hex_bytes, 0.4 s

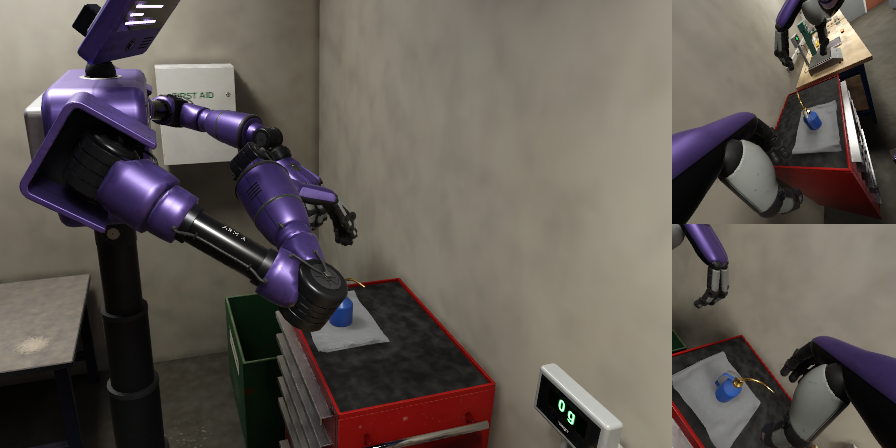R -36 663 1536, 24 97 -5, 83 -17 53, 112, tips 26 13 218, 37 151 220, 7 151 220, -22 152 213, -48 156 191. L -121 755 1943, 6 100 -6, -79 9 61, 70, tips 26 -34 218, 37 -130 219, 7 -130 219, -22 -131 213, -48 -134 191. Camera 1049, 1 36 93, 100 -1 0

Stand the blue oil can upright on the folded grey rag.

7F17DE7ED800800800557800800800800800800800800800800800800800800800801803801800800800955800800800800800800800800800800800800800800800
